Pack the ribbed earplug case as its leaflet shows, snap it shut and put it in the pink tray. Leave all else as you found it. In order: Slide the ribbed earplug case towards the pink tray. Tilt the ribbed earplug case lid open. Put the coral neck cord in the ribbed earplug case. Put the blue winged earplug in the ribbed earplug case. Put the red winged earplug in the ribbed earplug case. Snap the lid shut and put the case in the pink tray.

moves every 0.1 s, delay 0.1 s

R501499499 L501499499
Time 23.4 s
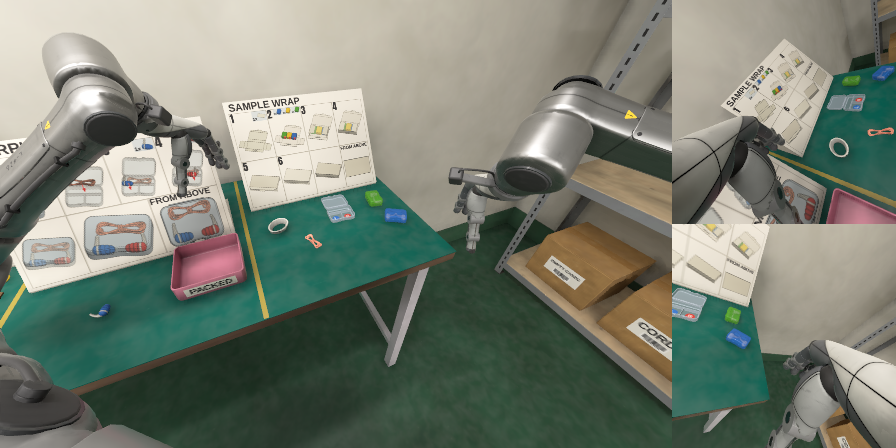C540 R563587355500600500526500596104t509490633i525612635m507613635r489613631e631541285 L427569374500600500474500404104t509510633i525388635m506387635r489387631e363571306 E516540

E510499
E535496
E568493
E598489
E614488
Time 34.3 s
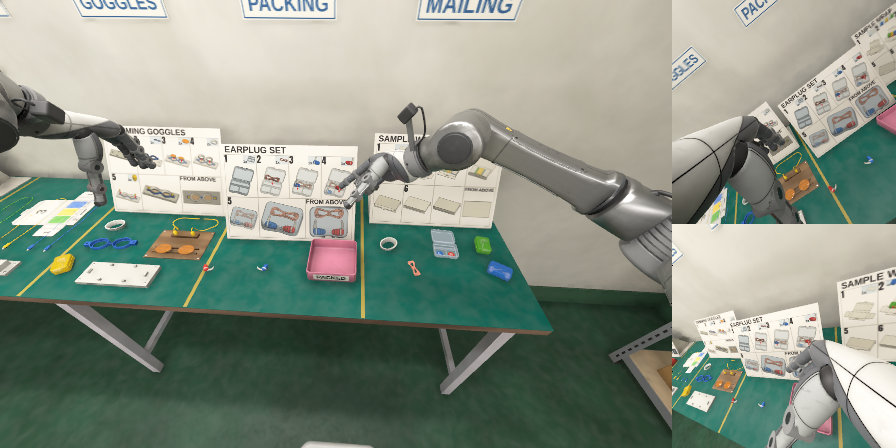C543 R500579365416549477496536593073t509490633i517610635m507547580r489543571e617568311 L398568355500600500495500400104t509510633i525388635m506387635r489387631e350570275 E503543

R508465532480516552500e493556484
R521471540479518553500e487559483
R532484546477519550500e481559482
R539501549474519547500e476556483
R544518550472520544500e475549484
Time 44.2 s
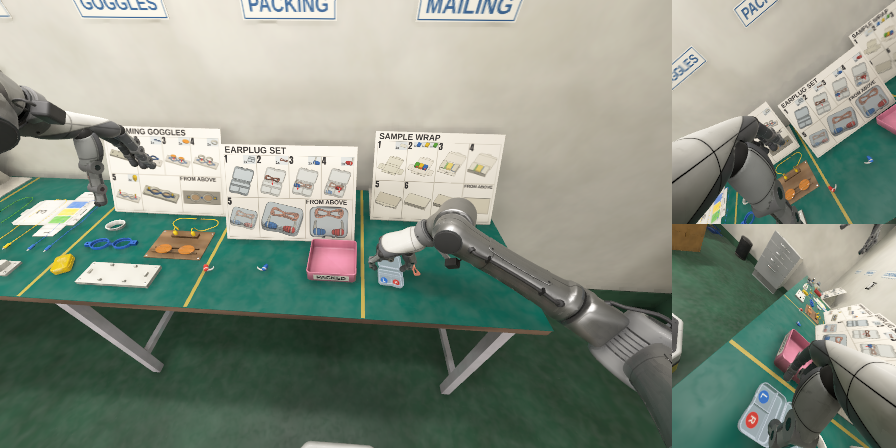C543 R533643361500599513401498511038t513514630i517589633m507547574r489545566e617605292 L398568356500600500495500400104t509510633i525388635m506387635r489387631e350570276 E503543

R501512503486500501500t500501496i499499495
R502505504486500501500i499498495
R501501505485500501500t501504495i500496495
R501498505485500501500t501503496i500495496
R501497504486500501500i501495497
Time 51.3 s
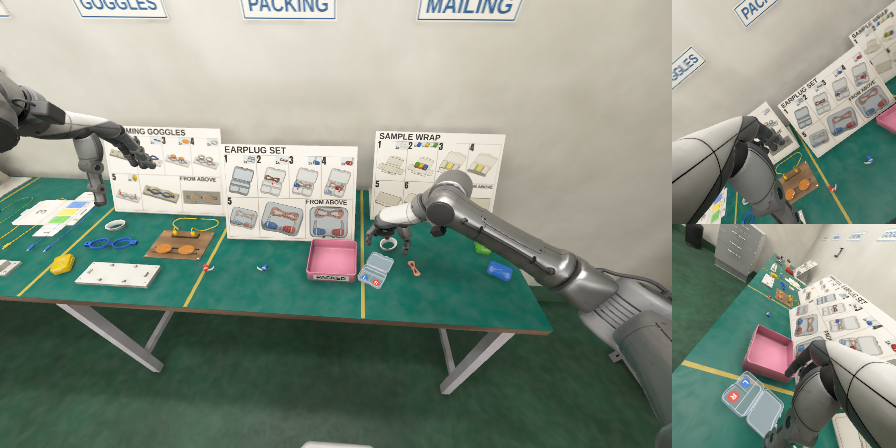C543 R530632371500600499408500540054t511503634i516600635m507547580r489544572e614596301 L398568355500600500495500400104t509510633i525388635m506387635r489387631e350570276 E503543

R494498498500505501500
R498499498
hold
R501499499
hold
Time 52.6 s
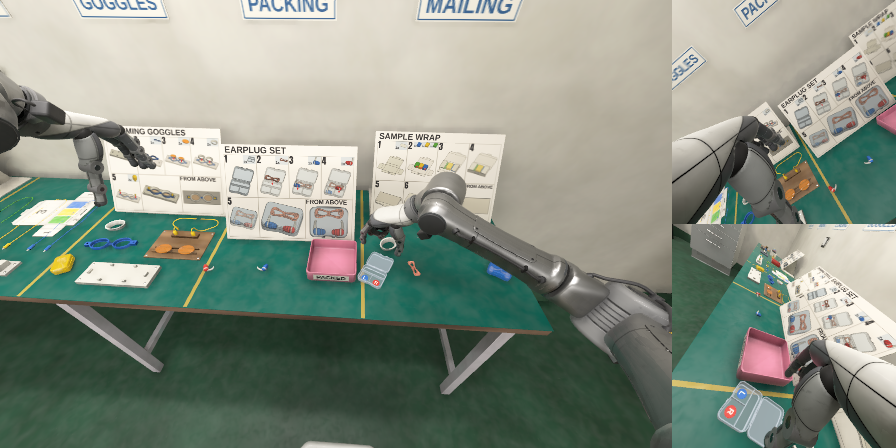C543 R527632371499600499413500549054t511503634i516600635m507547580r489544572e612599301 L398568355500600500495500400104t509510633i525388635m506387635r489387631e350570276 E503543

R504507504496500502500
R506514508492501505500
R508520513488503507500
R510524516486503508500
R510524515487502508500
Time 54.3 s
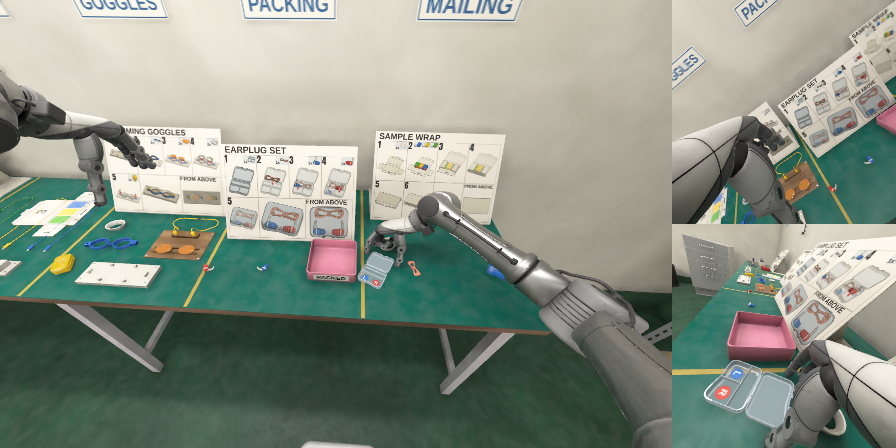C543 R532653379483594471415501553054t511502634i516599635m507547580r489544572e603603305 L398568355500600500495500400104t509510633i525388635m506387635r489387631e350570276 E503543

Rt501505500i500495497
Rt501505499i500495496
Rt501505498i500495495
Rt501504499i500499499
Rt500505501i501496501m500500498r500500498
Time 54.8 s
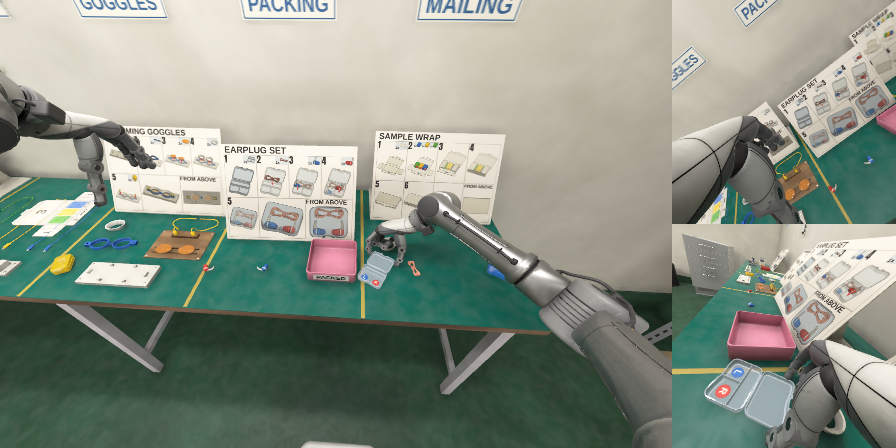C543 R532653379483594471415501553047t511506633i516591631m507547580r489544572e603603305 L398568355500600500495500400104t509510633i525388635m506387635r489387631e350570275 E503543

Rt500504502i501494502m500500496r500500497
Rt500506501i501491499r500500497
R500499499502499500500t500506500i500492498m500500497r500500497
R501498498505496498500t500507499i500494498m500500497r500500497
R501495498508493496500t500508500m500500497r500500497
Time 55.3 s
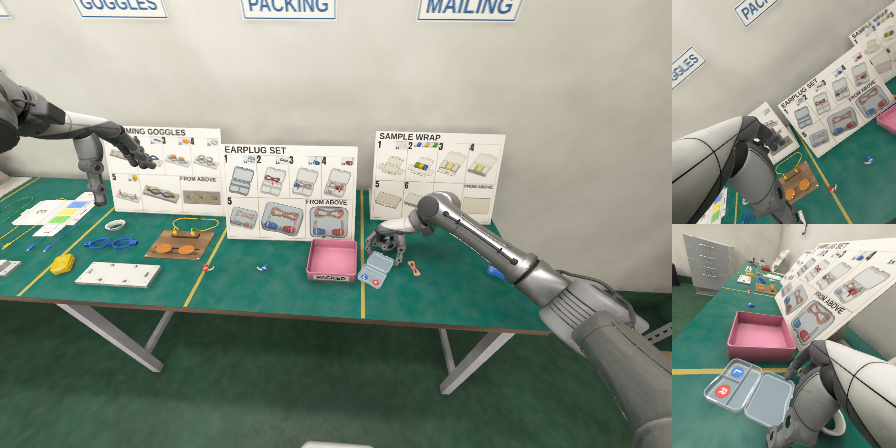C543 R532653379483594471415501553046t511507634i517590632m507547577r489544569e603603305 L398568355500600500495500400104t509510633i525388635m506387635r489387631e350570275 E503543

R501493498510491495500
R500493496512490495500t500507500m500500497r500501498
R501494496512491496500
R501495496512491496500
R501496495512490496500
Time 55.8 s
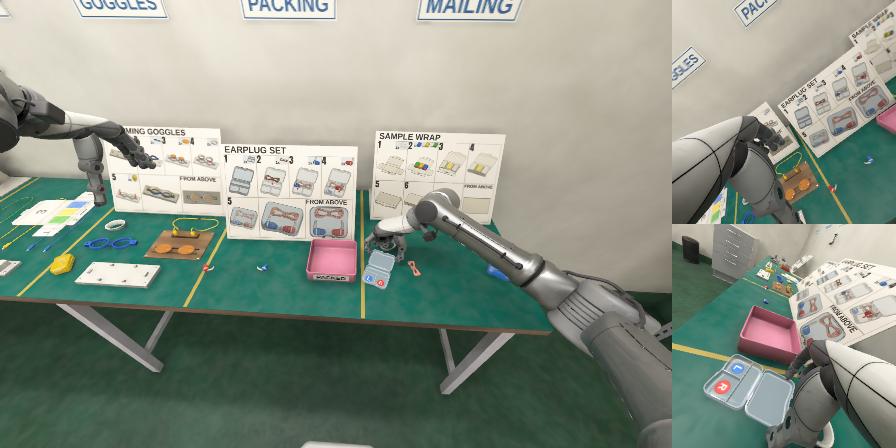C543 R532651379494599487408499540046t511507633i516591631m507547572r489544565e606602304 L398568355500600500495500400104t509510633i525388635m506387635r489387631e350570275 E503543

R501496495512490497500
R502495495512490498500
R502495494512490498500t500506500r500500499
R501497494512491498500t500506500
R502498495510492499500t499506500
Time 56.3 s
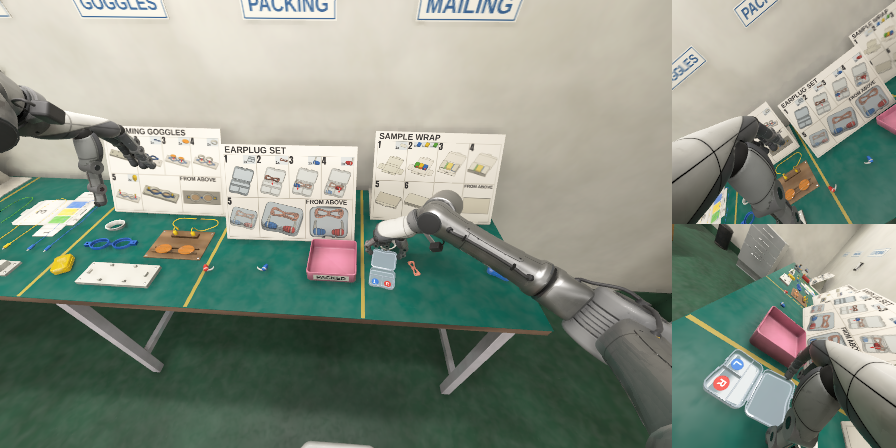C543 R533648378500599512402498519046t512507633i516591631m507547571r489545564e611602300 L398568355500600500495500400104t509510633i525388635m506387635r489387631e350570275 E503543

R502498496508494499500t499506500
R501498497505496500500t500503500i500497500
R501499498502498500500t500501500i500501500
Rt500500501i500501501
Rt500499501
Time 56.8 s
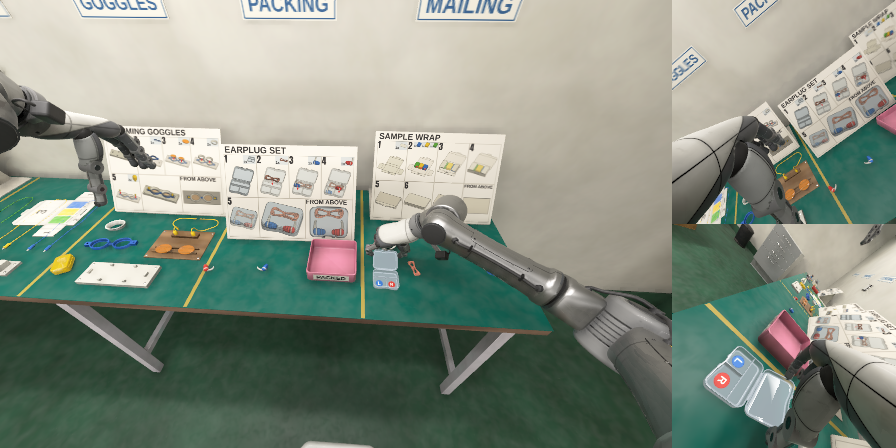C543 R533648377500597524400497510046t511506633i516591631m507547571r489545563e613603297 L398568355500600500495500400104t509510633i525388635m506387635r489387631e350570276 E503543

Ri500500502
Rt500498500i500501503
Rt499495499i500506503m500500501r500500501
Rt499494499i500508502m500500505r500499504
Rt499497500m500500506r500499506
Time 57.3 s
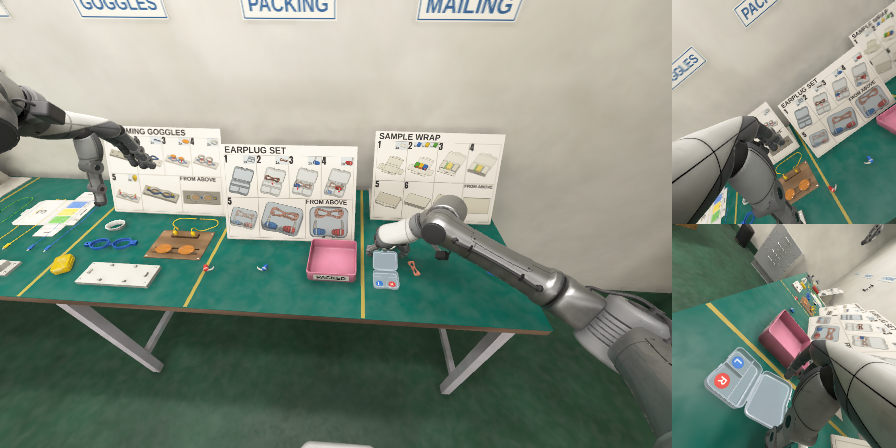C543 R533648377500597524400498509051t511504634i516595634m507547571r489545563e613603297 L398568355500600500495500400104t509510633i525388635m506387635r489387631e350570276 E503543

Rm500500506r500499505
Rt500501500m500500504r500500504
Rt500501500
hold
Rm500500501
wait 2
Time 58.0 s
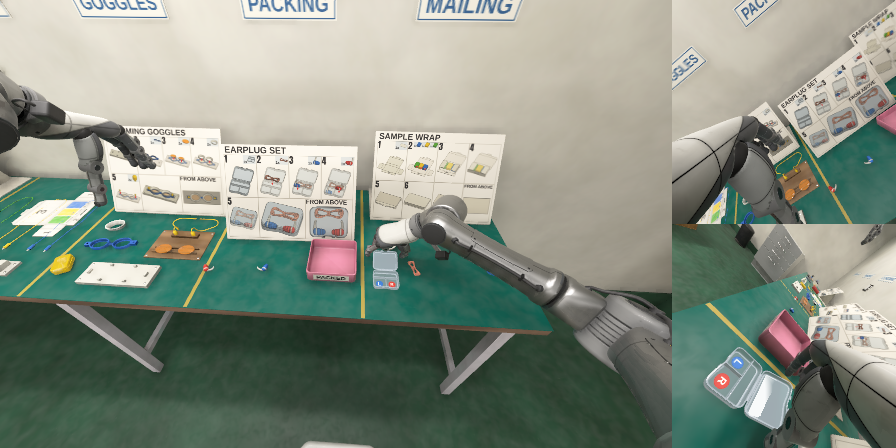C543 R533648377500597524400498509057t510501634i516601635m507547580r489544571e613603297 L398568355500600500495500400104t509510633i525388635m506387635r489387631e350570276 E503543

R501488499500499500500t500502500i500497500
R503476499500497500500t501506500i500494500
R509468499499493500500t502509497i500491497
R516466499496489500500t502510494i500490494
R523476500492487499500t503510491i500490491
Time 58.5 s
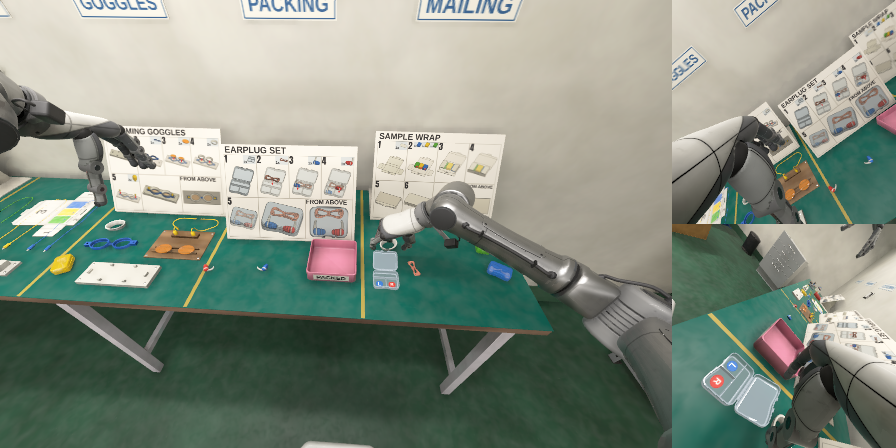C543 R535639377499597524400498504048t511507633i516595635m507547580r489544571e616598299 L398568355500600500495500400104t509510633i525388635m506387635r489387631e350570276 E503543

R527489500490486499500t502510491i500490491
R529496500488487498500t502510494i501490494
R528498500488488497500t502509498i501491498
R523499500491490497500i500497500
R517502500493492498500i500497500
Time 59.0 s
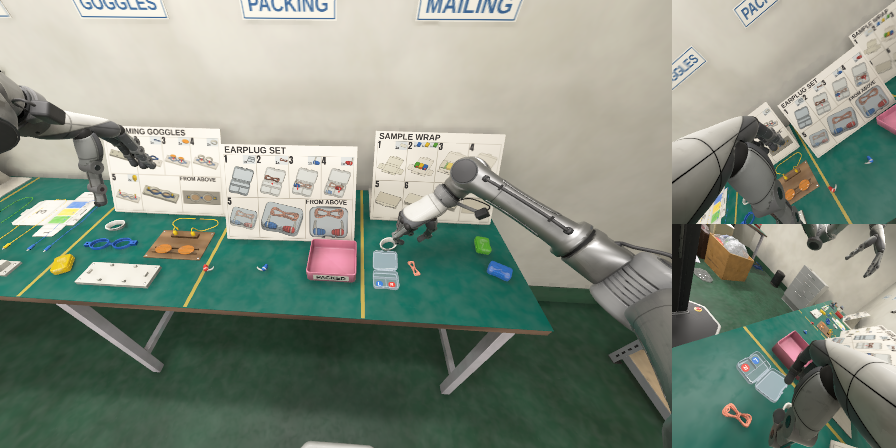C543 R550633376498600505402499478021t515524623i517576624m507547580r489544571e616586306 L398568355500600500495500400104t509510633i525388635m506387635r489387631e350570275 E503543

R510507499t498493502i500498499
R504509499498498499500t499495502i501495499m500500497r500500497
R502507498t500497499i500499500m500501500r500500501
R501502499t501502498m500500501r500500501
hold
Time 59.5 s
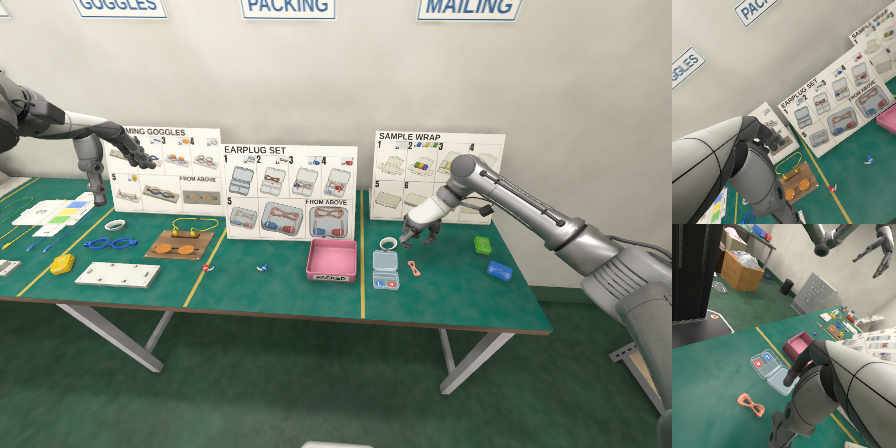C543 R553636376500600499404500472023t515520624i518573623m507547579r489544570e613585308 L398568355500600500495500400104t509510633i525388635m506387635r489387631e350570275 E503543

Rt501504499i500501500
Rt500502500i500499500
Rt500504499i500496499m500500497r500500498
R500499499t500502500i500501500m500501500r500499500
Ri500501500m500500501
R500499499r500500501
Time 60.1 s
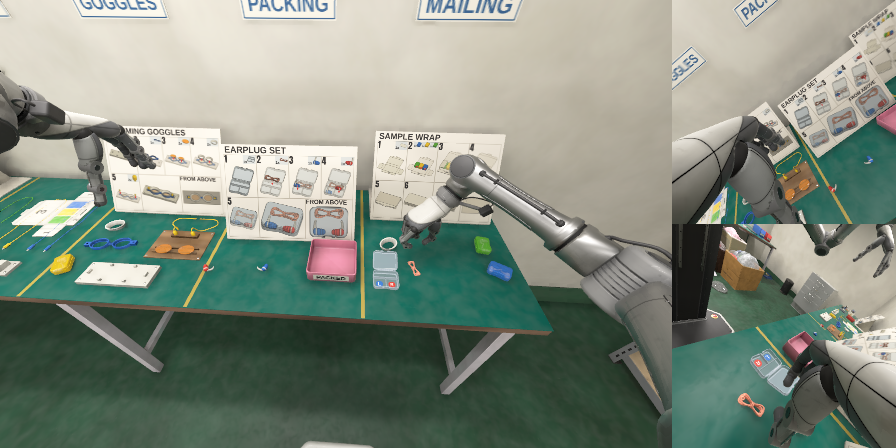C543 R553636376500600499404500472018t516526622i518573623m507547579r489544570e613585308 L398568355500600500495500400104t509510633i525388635m506387635r489387631e350570275 E503543

Rt500501500
hold
hold
R501511499500500501500
R502524499500500503500t500503499i500497499m500500498r500500499
R502529499500500503500t500501500i500499500m500500499r501500500
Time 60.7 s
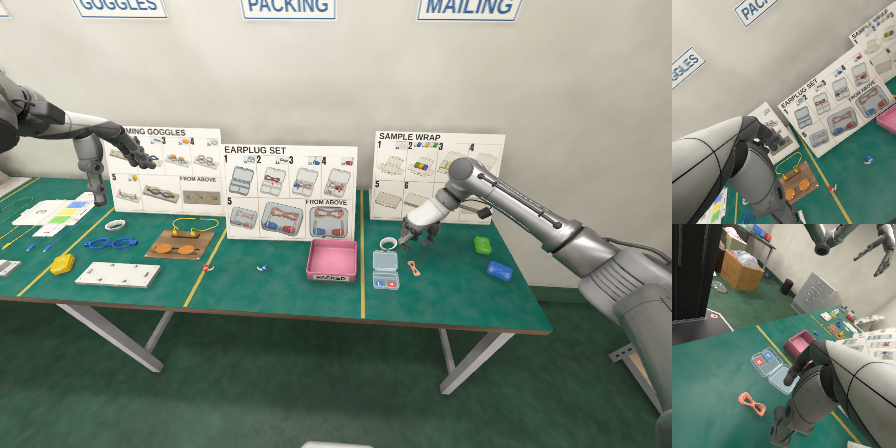C543 R553640376499600499404499472017t516527622i518574623m507547581r489543571e613586308 L398568355500600500495500400104t509510633i525388635m506387635r489387631e350570275 E503543

R503528499500500503500t500502500i500499500r501500500
R502523499t500503500i500497500m500500498r500500498e493508501
R501518499t500501500i500499500m500500501r499500500
R500514499t500499500i500501500
R500513499i500502501
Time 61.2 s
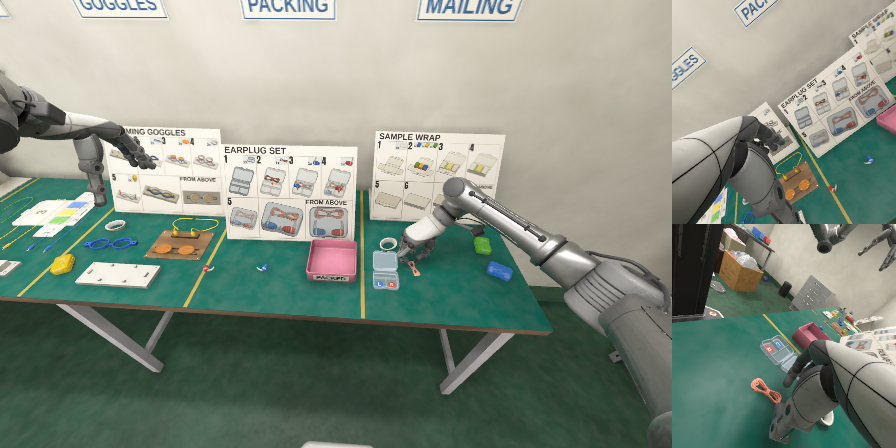C543 R554653376495600499404495472013t516530622i518572623m507547579r489543570e610593307 L398568355500600500495500400104t509510633i525388635m506387635r489387631e350570275 E503543

R501507499
hold
hold
hold
Rt500501501i500498500
Rt500504501i500495500
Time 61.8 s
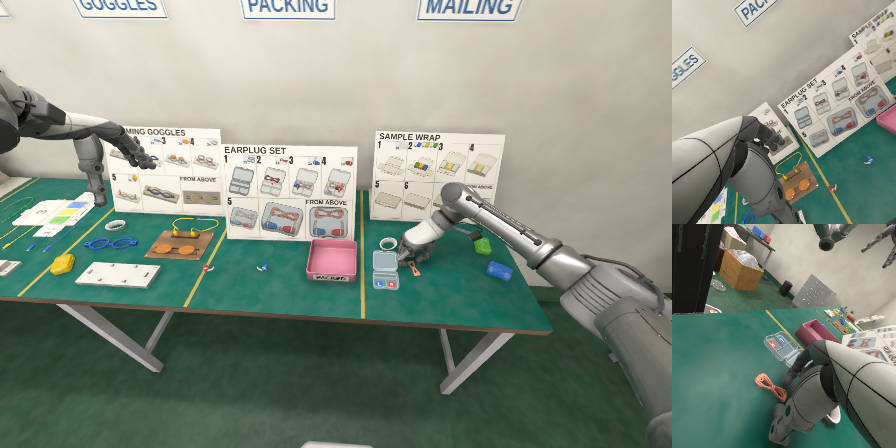C543 R554656376495600499404495472015t516528622i518573624m507547580r489543571e609594307 L398568355500600500495500400104t509510633i525388635m506387635r489387631e350570275 E503543

Rt501505500i501495500
R500499499t501506500i501494500
Rt501506500i501494500
Rt501505500i500495500
Rt501505500i500494500
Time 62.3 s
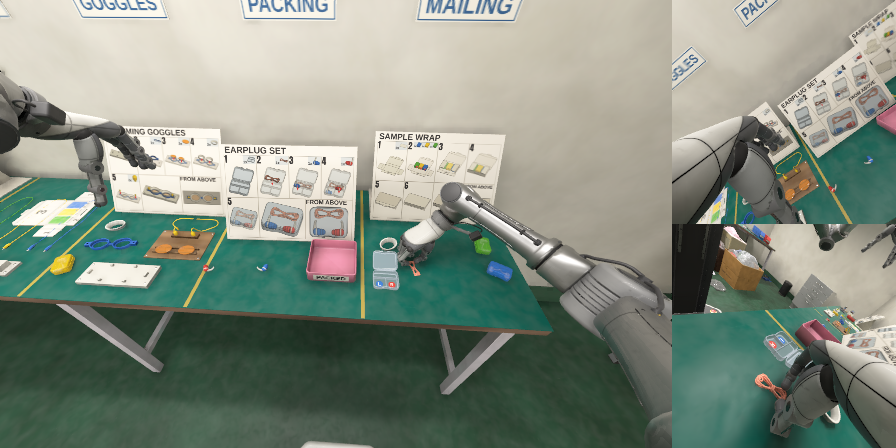C543 R554656376495600499404495472004t517536623i519565624m507547580r489543571e609594307 L398568355500600500495500400104t509510633i525388635m506387635r489387631e350570275 E503543

Rt501506500i500494500
Rt500503499i500497498m500500499
Rt500505498i501496497m500500497r500500497
Rt500505497m500500496
Rt501507498i501493498r500500497
Rt501507498m500500497r500500497
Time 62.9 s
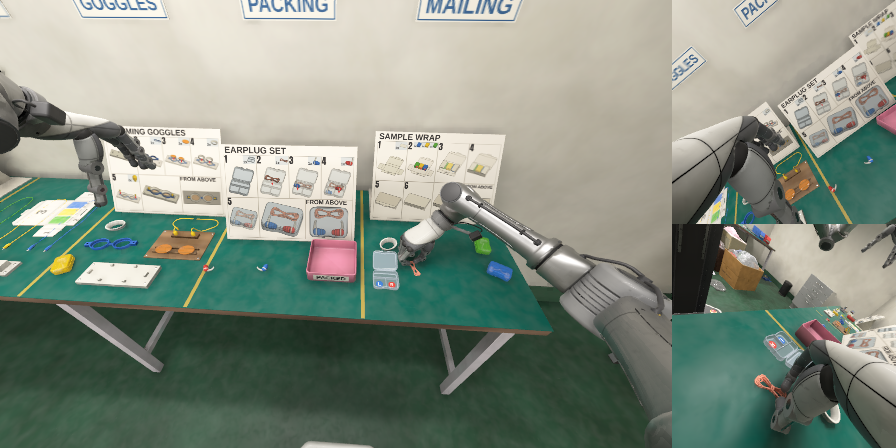C543 R554656376495600499404495472001t518538623i519563624m507547577r489544569e609594307 L398568355500600500495500400104t509510633i525388635m506387635r489387631e350570275 E503543

Rt501507498m500500497r500500497
Rm500500497r500501497
R501499499m500500497r500501497
R501495499
R500489499500501501500t500507497m500501498r500501498
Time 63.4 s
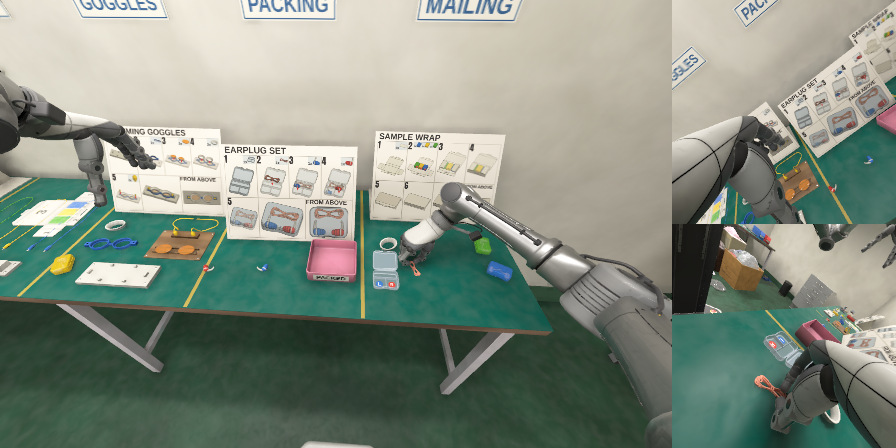C543 R554656376495600499404495472000t518538623i519562625m507547573r489544565e609594307 L398568355500600500495500400104t509510633i525388635m506387635r489387631e350570275 E503543

R499480498500502501500
R498471497500504500500
R497461496500507500500
R496457495500510500500
R496469495499514500500
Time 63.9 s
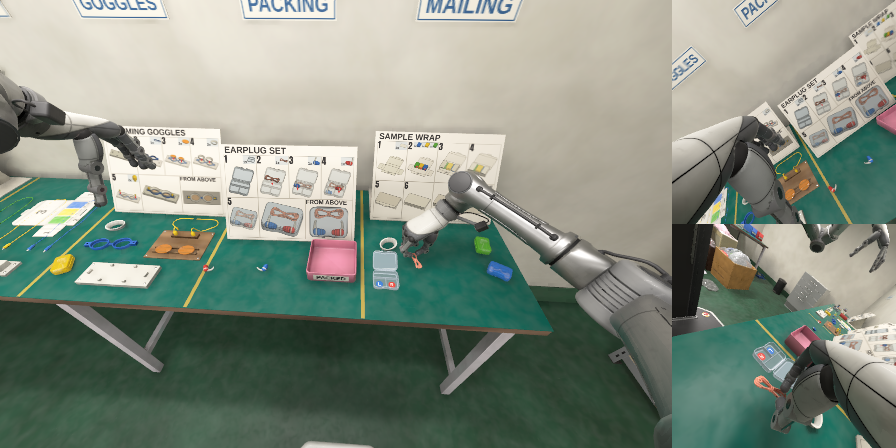C543 R553643376495600500402495479001t518538623i519562625m507548571r489545562e614590305 L398568355500600500495500400104t509510633i525388635m506387635r489387631e350570275 E503543

R495483495499517500500e514495490
R495495495500518500500e513500488
R496499495500518501500e511504487
R496501495500518501500
R496501495500517500500
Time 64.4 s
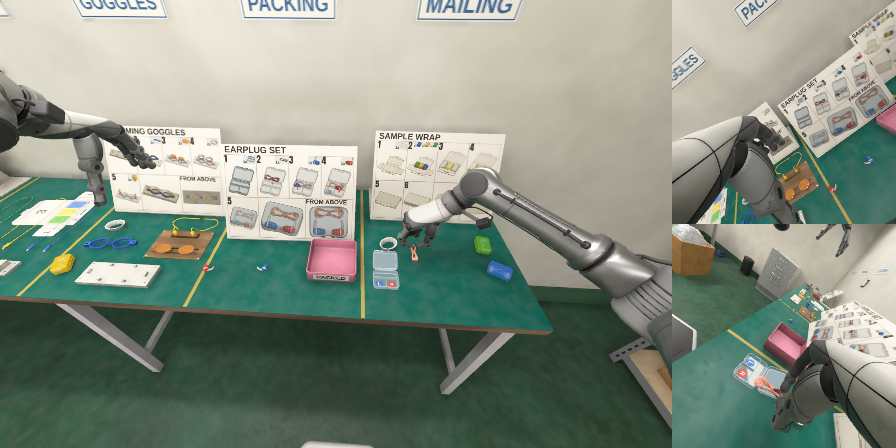C543 R550634374496600500400496506001t518538623i519562625m507548571r489545562e622587299 L398568355500600500495500400104t509510633i525388635m506387635r489387631e350570275 E503543

R496501495501517500500
R495501495501518500500
R495501495500518500500
R495500495500518500500
R495501495500518499500
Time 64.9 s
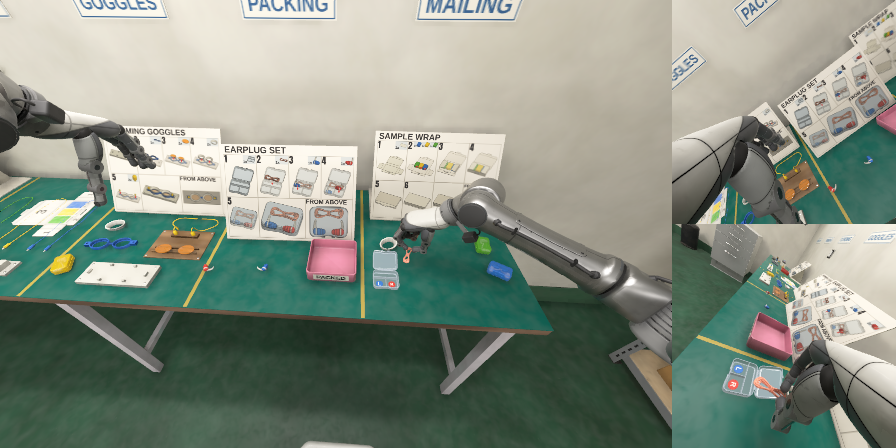C543 R547635372497600501408497539001t518538623i519562625m507548571r489545562e626591293 L398568355500600500495500400104t509510633i525388635m506387635r489387631e350570276 E503543

R495501495500517500500t500507498i501494497m500500499
R495501495500517500500
R495500495500518499500
R496501495500518499500
R496501495500517500500
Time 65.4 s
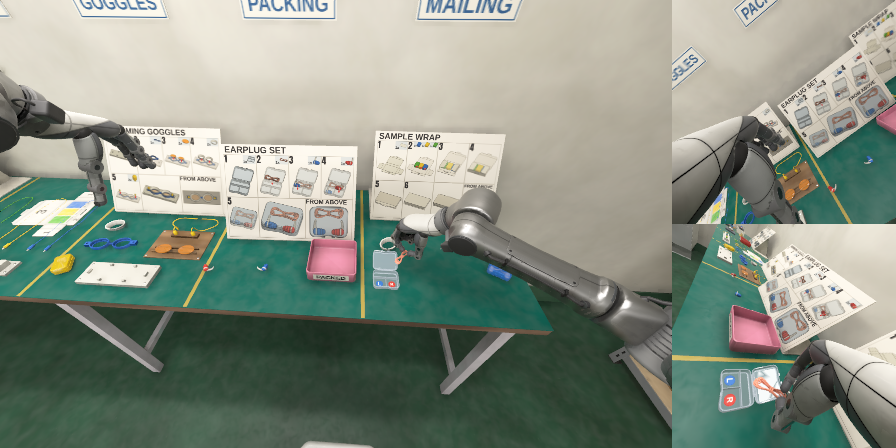C543 R544636369498600501429498570001t518538623i519562624m507548570r489545562e625598289 L398568356500600500495500400104t509510633i525388635m506387635r489387631e350570276 E503543

R495501495500518500500
R495500496500518499500t500507498
R495500496500518499500t500507498
R495501495500518500500t500507497
R495501495500517500500t500507497
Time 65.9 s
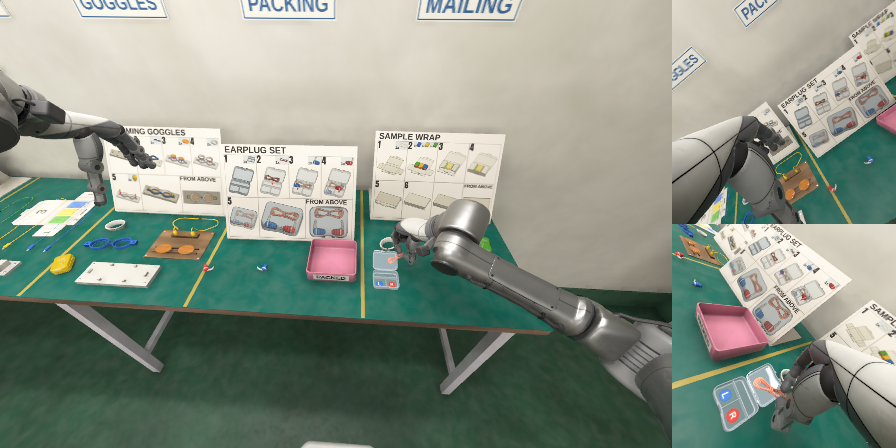C543 R542636368499600501454499589000t518538623i519562624m507548570r489545562e619607288 L398568356500600500495500400104t509510633i525388635m506387635r489387631e350570276 E503543

R496501495500517499500t500507497
R495501495499518499500t500507498
R495501495499518499500t500507498
R496501496500517499500t500507498
R496501496500516499500t500507497
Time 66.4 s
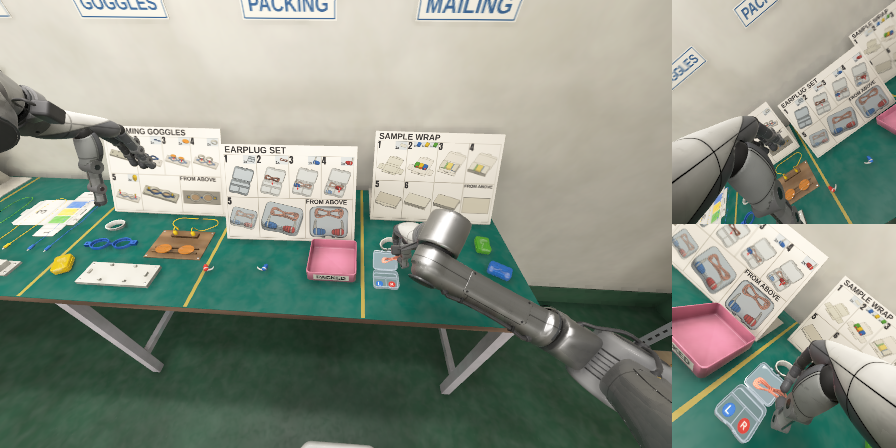C543 R539637365499600501486499599000t518539623i519562624m507548570r489545562e610615289 L398568356500600500495500400104t509510633i525388635m506387635r489387631e350570276 E503543

R496502496499513499500t500507497
R497503497499510499500t500507497
R499506498t499507498
R501508499500502500500t499507498
R501507499t499507498
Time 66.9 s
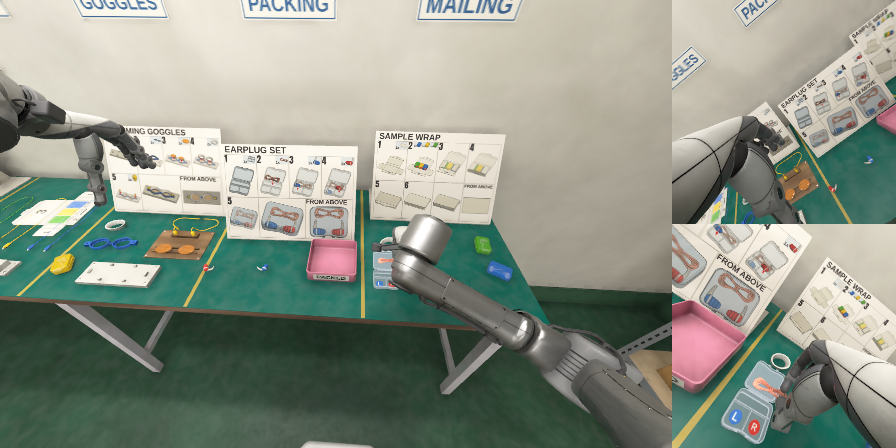C543 R537639364500600500512500599000t518539623i519562624m507548570r489545562e603620290 L398568356500600500495500400104t509510633i525388635m506387635r489387631e351570276 E503543

Rt499507497e501499501
R500501499t499507497
Rt499507497
Rt499507498
Rt499507498
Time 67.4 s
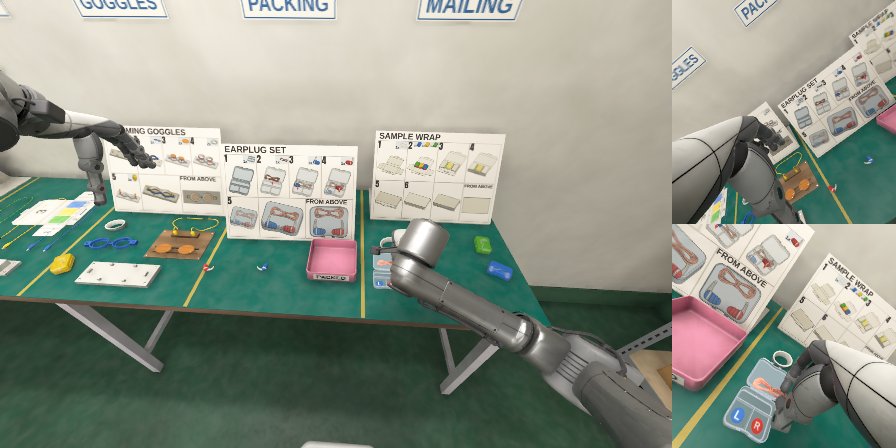C543 R537641364500600500512500599000t518539623i519562624m507548570r489545562e603620289 L398568356500600500495500400104t509510633i525388635m506387635r489387631e350570276 E503543

R501500499500500499500t499507498
R501503499500500496500t499507497
R500506499499500493500t499507497
R499509499499500491500t499507497
R498511500499500489500t499507497
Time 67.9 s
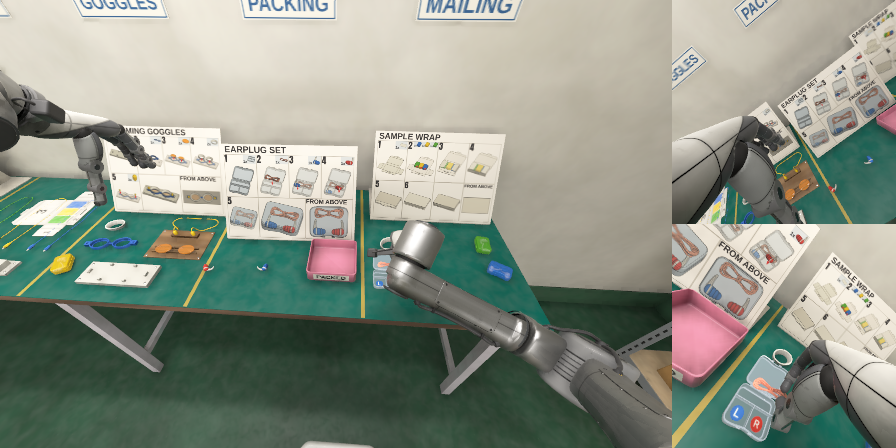C543 R538642364505600500512500599000t518539623i519562624m507548570r489545562e601619291 L398568356500600500495500400104t509510633i525388635m506387635r489387631e350570276 E503543

R499511500499500489500t499507497
R500510499500500490500t499507498
R500510499500500493500t499507498
R500509499t499507497
R501509499500500499500t499507497
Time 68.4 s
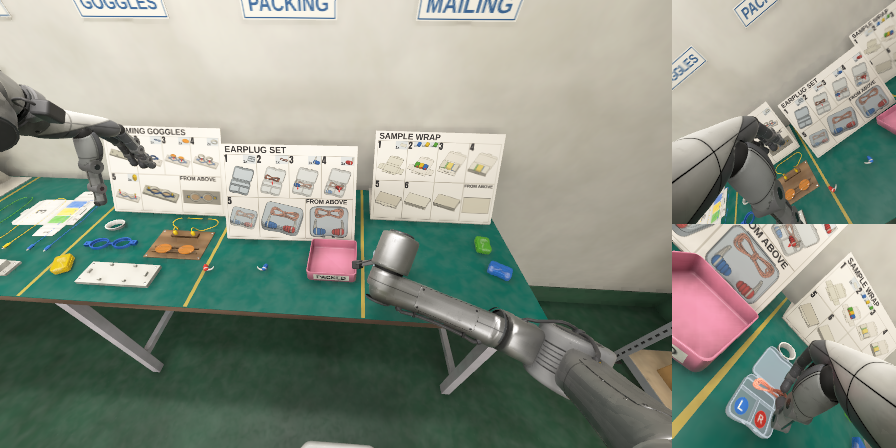C543 R537648364523597499512498599000t518539623i519562624m507548570r489545562e597619294 L398568356500600500495500400104t509510633i525388635m506387635r489387631e351570276 E503543

R501509499t499507497
R501505499t499507497
Rt499507497
Rt499507498
Rt499507498
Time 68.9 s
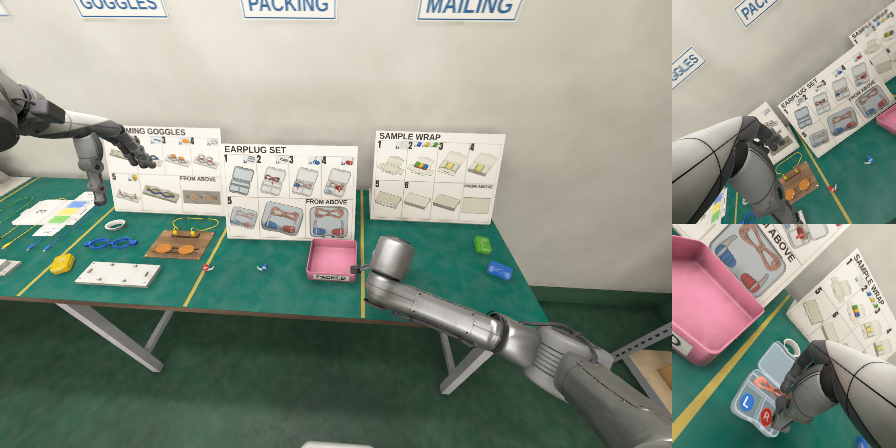C543 R538652364525597498512498599000t518539623i519562624m507548570r489545562e596620293 L398568356500600500495500400104t509510633i525388635m506387635r489387631e350570276 E503543

Rt499505498i501495498
Rt500502499i501498499
Rt500499500i500501500
hold
Rt500499500
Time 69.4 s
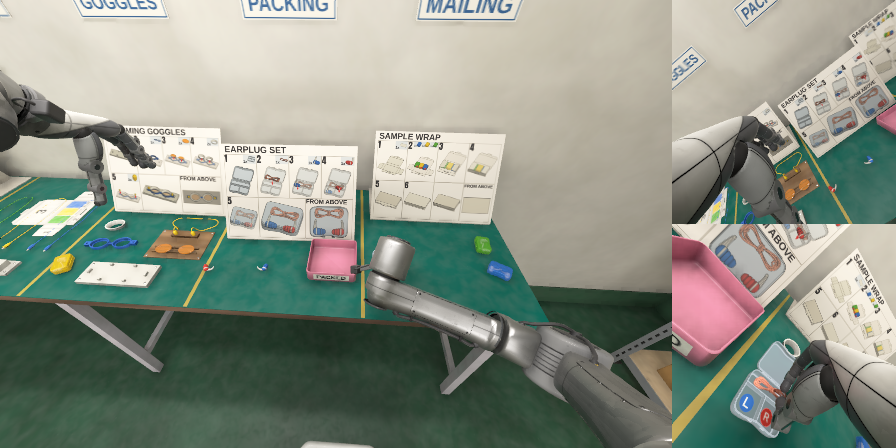C543 R538652364524597499512498599001t518538623i519563624m507548570r489545562e596620293 L398568356500600500495500400104t509510633i525388635m506387635r489387631e350570276 E503543

Rt500499500i500501500
Rt499497500i499503500
Rt499494499i499507499m500499503r500499503
Rt499494499i499507499m500499506r500499505
Rm500500507r500499506
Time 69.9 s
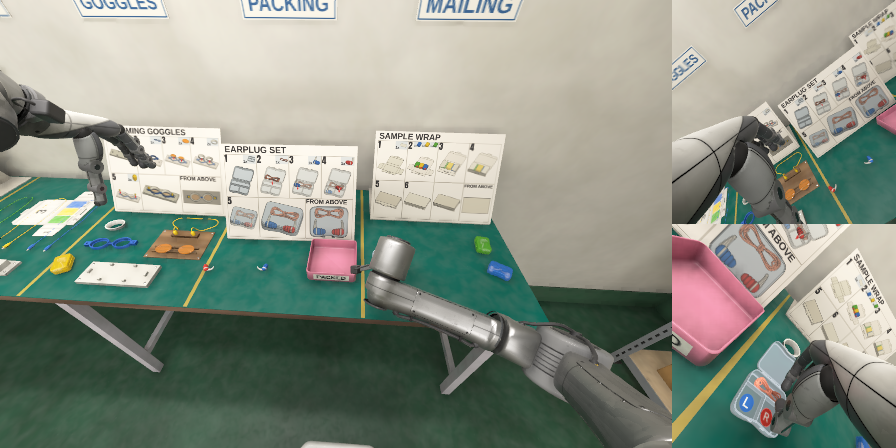C543 R538652364524597498512498599006t517535623i518567624m507547570r489545563e596620293 L398568356500600500495500400104t509510633i525388635m506387635r489387631e350570276 E503543

Ri500501500m500500506r500499505
Rm500500504r500499504
hold
Rm500500502
hold
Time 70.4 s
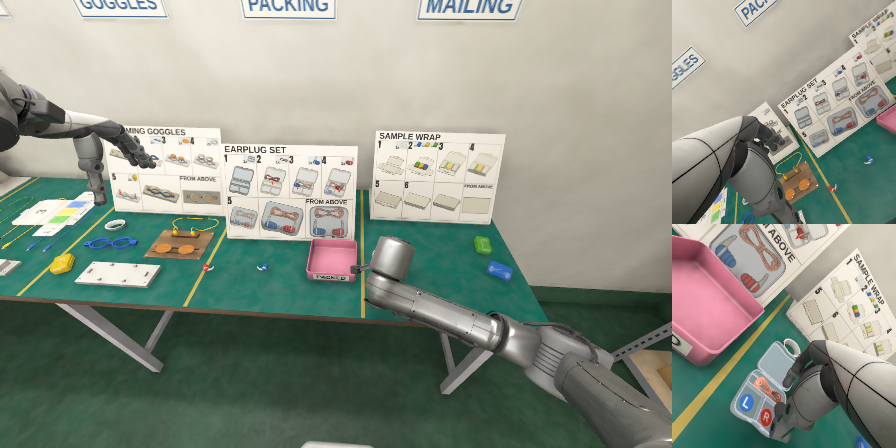C543 R538652364524597498512498599012t516531622i518571624m507547580r489543571e596620293 L398568356500600500495500400104t509510633i525388635m506387635r489387631e350570276 E503543

hold
R500488499e501494506
R499475499500498500500t500498500i500502500
R496462500500495500500t500497500i500503500
R491455500500492500500
R480462500500488501500
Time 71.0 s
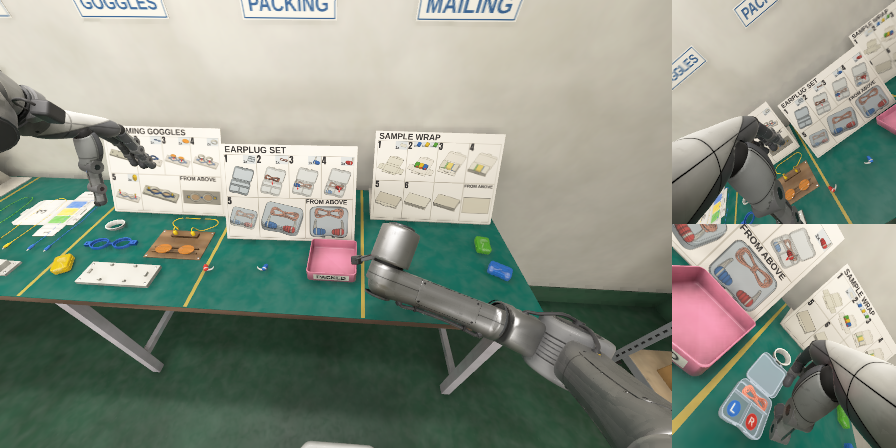C543 R536642364524597500508498600014t516529622i518572624m507547580r489543571e597617297 L398568356500600500495500400104t509510633i525388635m506387635r489387631e350570276 E503543

R469474501499485502500e490486518
R461486502499483503500e487490516
R458496503499482504500e485495512
R457501503499482504500e484498510
R457501503499482504500e484497511
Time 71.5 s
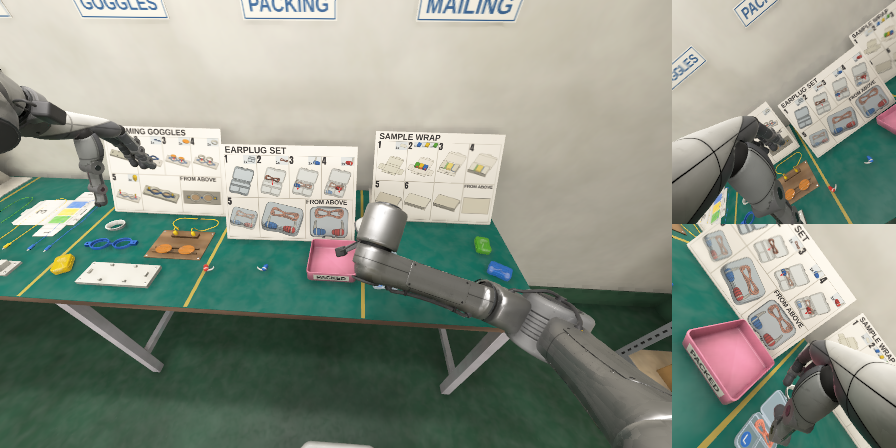C543 R516631366519598505477499597016t516528622i518574624m507547580r489543571e591611306 L398568356500600500495500400104t509510633i525388635m506387635r489387631e351570276 E503543

R458502502499482504500e483497510
R457502503499482505500e482496510
R457501503498482505500e481494511
R457501503498482504500e480493511
R457502503498483504500e478493511
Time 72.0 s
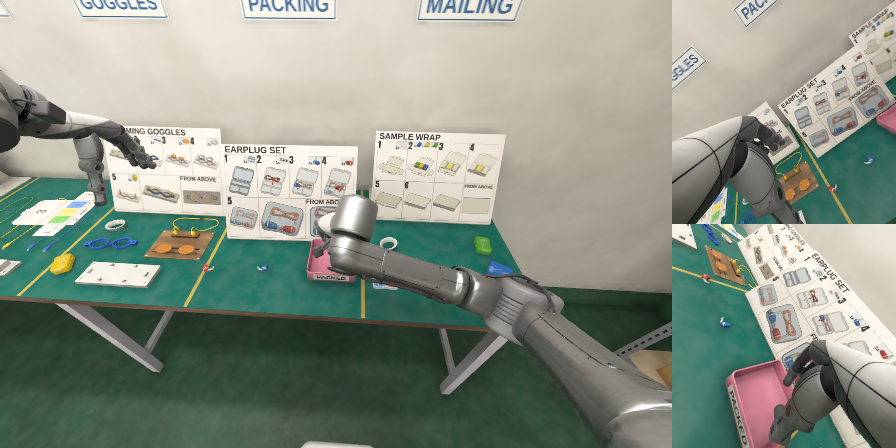C543 R495632367512599507448500586016t516528622i518574624m507547580r489543571e581608312 L398568355500600500495500400104t509510633i525388635m506387635r489387631e351570276 E503543

R457502503498483504500
R457501504498482504500
R457501504498482504500
R458501504498482503500
R458501504497482503500
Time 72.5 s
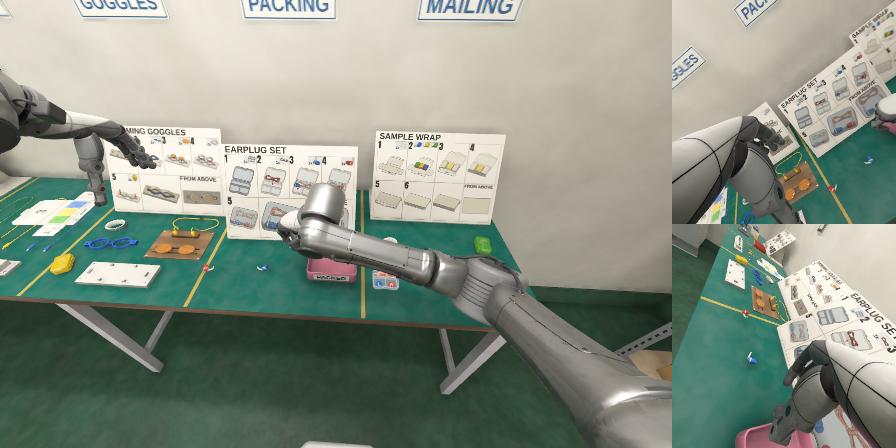C543 R470633369505600505423501564016t516528622i518574624m507547580r489543571e567603318 L399568355500600500495500400104t509510633i525388635m506387635r489387631e351570276 E503543

R457501504497483503500
R459501503497484503500
R467501502498487503500
R477502502499490502500
R488507501
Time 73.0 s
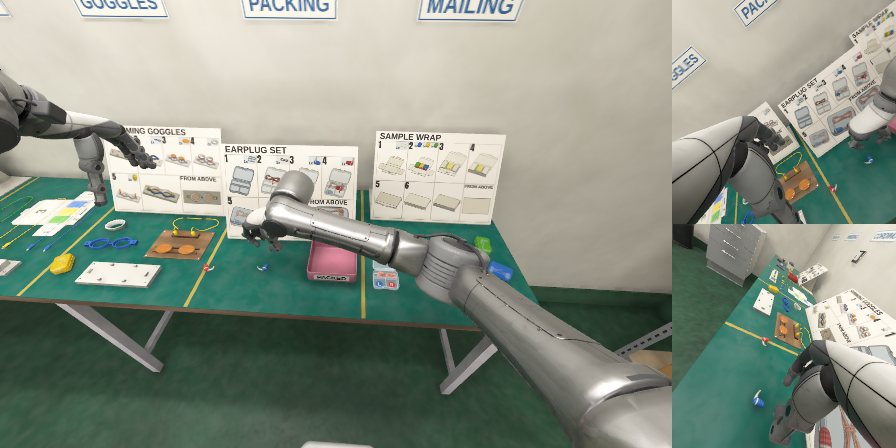C543 R447634371501600500406501535016t516528622i518574624m507547580r489543571e550594323 L399568355500600500495500400104t509510633i525388635m506387635r489387631e351570276 E503543

R496510500500498501500
R500507499
R501502499
hold
hold
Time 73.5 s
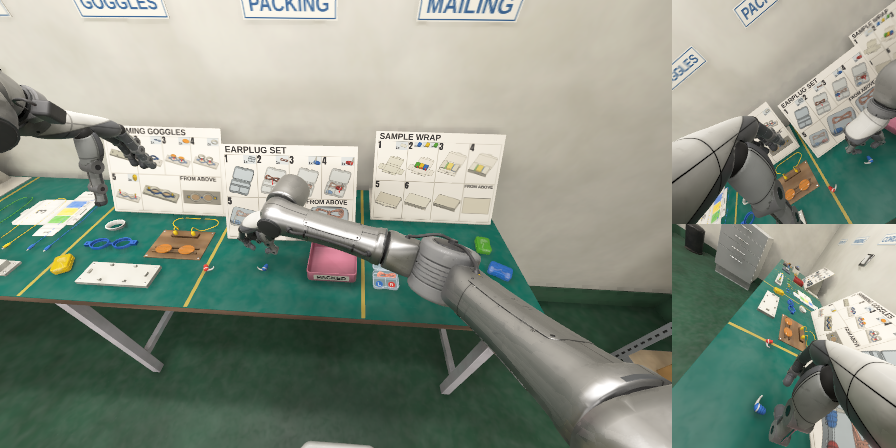C543 R444638372500600499405500532016t516528622i518574624m507547580r489543571e545594323 L399568355500600500495500400104t509510633i525388635m506387635r489387631e351570276 E503543

R501510498
R501522497
R500526497501501500500
R500524497
R501520498
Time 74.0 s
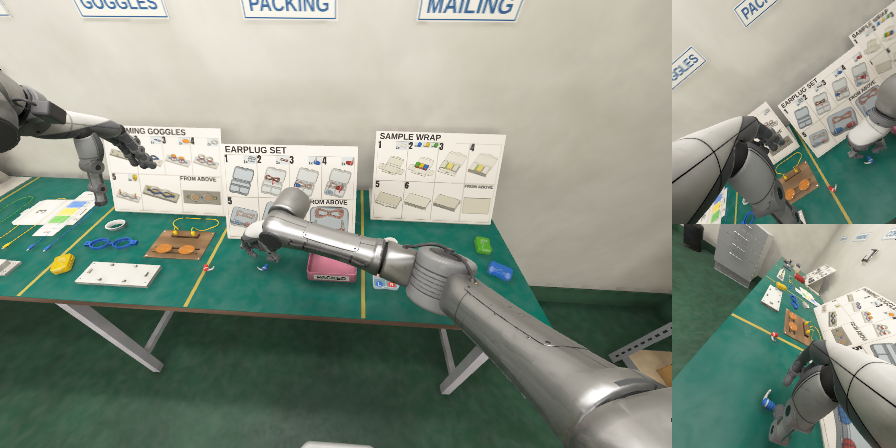C543 R444646371500600500406500533016t516528622i518574624m507547580r489543571e545598321 L399568355500600500495500400104t509510633i525388635m506387635r489387631e351570276 E503543

R501516498
R501514499
R501512499
R501507499
hold
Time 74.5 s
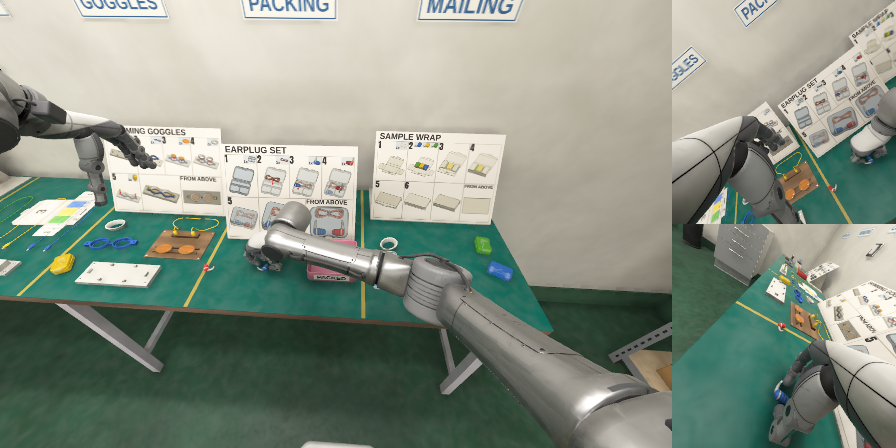C543 R444655371500600500406500533016t516528622i518574624m507547580r489543571e543602318 L399568355500600500495500400104t509510633i525388635m506387635r489387631e351570276 E503543

hold
hold
hold
Rt501503500i500496500
Rt501505500i500495500
Ri500495500
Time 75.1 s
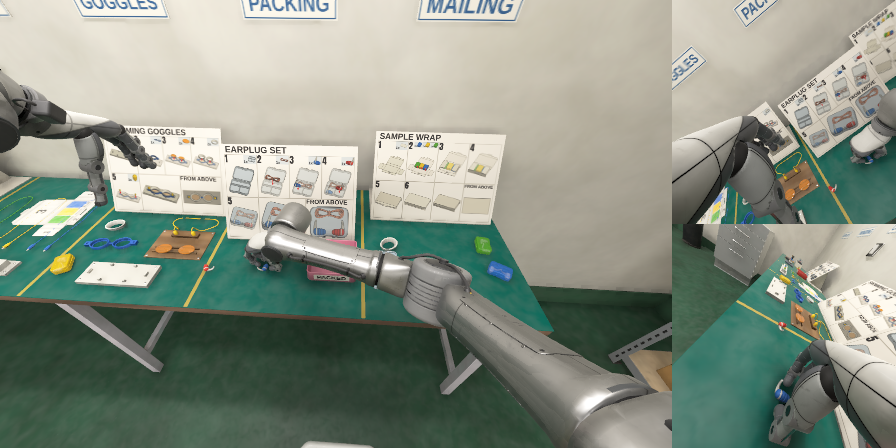C543 R444656371500600500406500533015t516528622i518573624m507547580r489543571e543603318 L399568355500600500495500400104t509510633i525388635m506387635r489387631e351570276 E503543

Rt501504500i501495500
Rt501504500i501495500
Rt501504500i501495500
Rt500504500i500495500
Rt501504500i500495500
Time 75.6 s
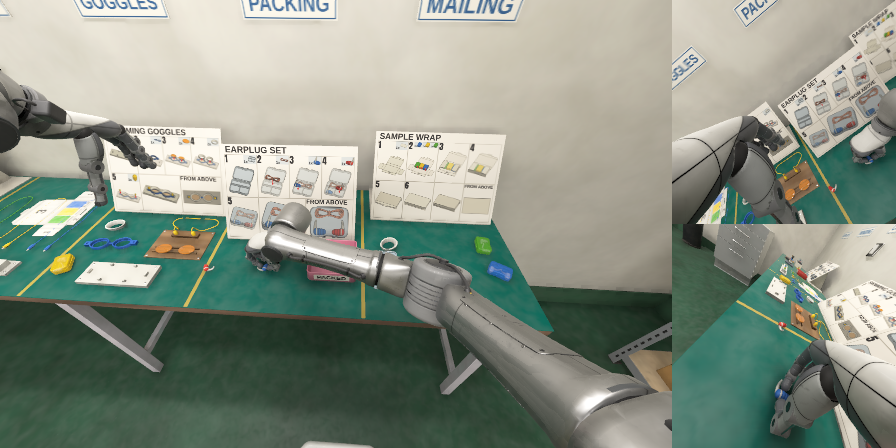C543 R444656371500600500406500533004t517535622i519565624m507547580r489543571e543603318 L399568355500600500495500400104t509510633i525388635m506387635r489387631e351570276 E503543

Rt500504500i500495500
Rt500501500i500498499
Rt500503498i501496497m500500497r500501498
Rr500500497
Rt501505499i501495498m500500496r500500497
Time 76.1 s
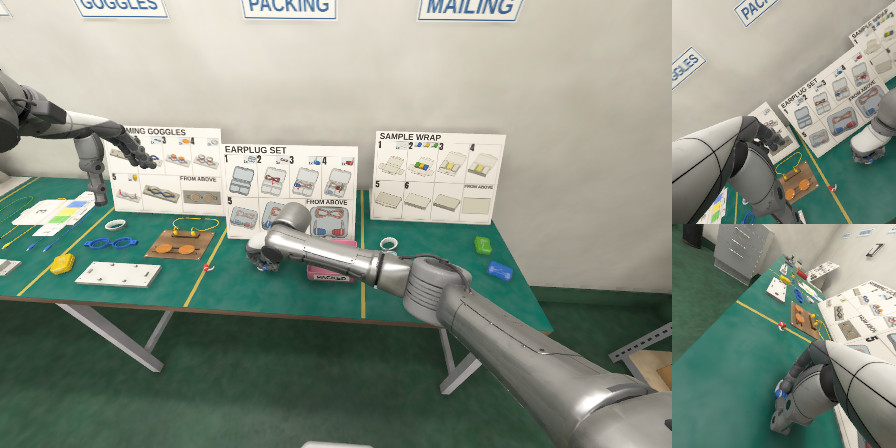C543 R444656371500600500406500533001t517537623i519562624m507547580r489543571e543603318 L399568355500600500495500400104t509510633i525388635m506387635r489387631e351570276 E503543

Rm500500496r500500497
Rr500500497
Rm500500497r500501497
hold
R501496499m500501498r500501498
